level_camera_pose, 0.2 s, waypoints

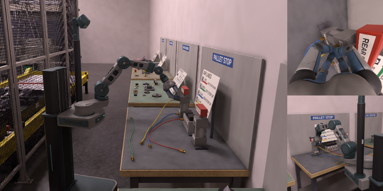R 273 503 1965, 57 81 -14, 40 -41 -82, 6, tips 0 -15 157, 7 0 156, 0 10 158, -10 0 157. Base. Camera 670, 0 24 97, 100 -1 0
R568626741557581486540459418006t500500500i500500500m500500500r500500500 B500500500

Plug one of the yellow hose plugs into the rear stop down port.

R567624741557581486539458418027t500490500i516500501m500514500r485500499
